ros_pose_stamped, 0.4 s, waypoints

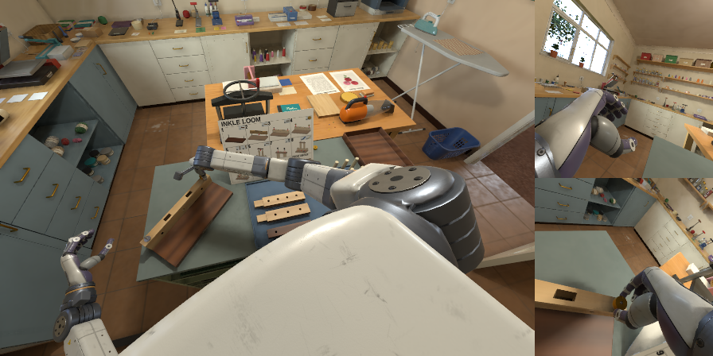R 651 -96 954, 1 1 -100, 100 8 1, 11, tips 14 28 125, 16 64 125, 6 45 74, -10 41 66, -22 40 59. L 581 290 1007, 68 -67 -31, -70 -46 -55, 46, tips 15 -16 124, 20 -77 125, 4 -77 125, -13 -78 121, -28 -80 109. Base. Camera 107 -44 1611, 45 -34 -83, -61 -79 0
right_pose: {position: {x: 0.6508, y: -0.0961, z: 0.9542}, orientation: {x: 0.678, y: 0.735, z: 0.006, w: 0.001}}
right_gripper: {position: 0.0108}
right_thumb: {thumb_x: 0.0144, thumb_y: 0.0284, thumb_z: 0.1252}
right_index: {index_x: 0.0162, index_y: 0.0637, index_z: 0.1251}
right_middle: {middle_x: 0.0064, middle_y: 0.0448, middle_z: 0.0744}
right_ring: {ring_x: -0.0098, ring_y: 0.0413, ring_z: 0.0659}
right_little: {little_x: -0.0216, little_y: 0.0398, little_z: 0.0595}
left_pose: {position: {x: 0.5808, y: 0.2898, z: 1.0065}, orientation: {x: 0.621, y: -0.519, z: 0.585, w: 0.049}}
left_gripper: {position: 0.0461}
left_thumb: {thumb_x: 0.0150, thumb_y: -0.0162, thumb_z: 0.1243}
left_index: {index_x: 0.0205, index_y: -0.0771, index_z: 0.1255}
left_middle: {middle_x: 0.0038, middle_y: -0.0774, middle_z: 0.1250}
left_ring: {ring_x: -0.0127, ring_y: -0.0777, ring_z: 0.1212}
left_little: {little_x: -0.0275, little_y: -0.0802, little_z: 0.1088}
base: {forward: 0.0000, left: 0.0000, turn_left: 0.000}

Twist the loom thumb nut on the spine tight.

right_pose: {position: {x: 0.6508, y: -0.0957, z: 0.9550}, orientation: {x: 0.678, y: 0.735, z: 0.006, w: 0.001}}
right_gripper: {position: 0.0184}
right_thumb: {thumb_x: 0.0121, thumb_y: 0.0239, thumb_z: 0.1252}
right_index: {index_x: 0.0189, index_y: 0.0702, index_z: 0.1260}
right_middle: {middle_x: 0.0063, middle_y: 0.0447, middle_z: 0.0744}
right_ring: {ring_x: -0.0098, ring_y: 0.0413, ring_z: 0.0660}
right_little: {little_x: -0.0215, little_y: 0.0398, little_z: 0.0596}
left_pose: {position: {x: 0.5807, y: 0.2901, z: 1.0065}, orientation: {x: 0.621, y: -0.519, z: 0.585, w: 0.049}}
left_gripper: {position: 0.0463}
left_thumb: {thumb_x: 0.0149, thumb_y: -0.0163, thumb_z: 0.1243}
left_middle: {middle_x: 0.0038, middle_y: -0.0777, middle_z: 0.1252}
left_ring: {ring_x: -0.0128, ring_y: -0.0774, ring_z: 0.1212}
left_little: {little_x: -0.0278, little_y: -0.0799, little_z: 0.1096}
base: {forward: 0.0001, left: 0.0001, turn_left: 0.000}
